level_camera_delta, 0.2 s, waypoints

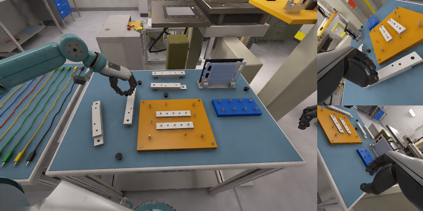R 413 306 166, -1 100 3, -45 -3 89, 35, tips 15 22 124, 24 72 126, 6 72 125. L -132 370 383, 2 100 3, -97 3 -26, 16, tips 15 -30 124, 24 -60 125, 7 -61 125. Base. Head 18 50. Camera 444, 0 77 64, 100 0 0

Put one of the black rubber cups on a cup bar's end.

R500500500500500500501t500499500i500500500m500500500 L557496467502503500485t500497499i500501500m500502499 B500500500
